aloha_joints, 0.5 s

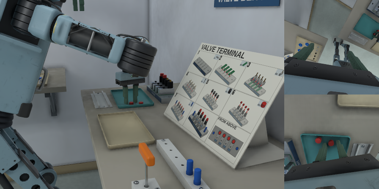R joints 88 39 -85 115 -111 89 -18, 411 -151 24, 0 0 -100, -100 -6 0, 31. L joints 10 127 45 121 -45 92 -129, 330 279 390, 0 0 -100, 0 -100 0, 110. Torso joints 444. Base. Camera -52 -1196 381, 42 86 -28, 90 -44 -1
[0.168, 2.224, 0.781, 2.112, -0.782, 1.600, -2.253, 1.00, 1.540, 0.688, -1.478, 2.009, -1.934, 1.550, -0.321, 0.28, 0.444, 0.000, 0.000, 0.000]

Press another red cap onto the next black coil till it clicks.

[0.167, 2.224, 0.781, 2.112, -0.781, 1.600, -2.253, 1.00, 1.533, 0.688, -1.481, 2.004, -1.944, 1.540, -0.325, 0.08, 0.444, 0.000, 0.000, 0.000]
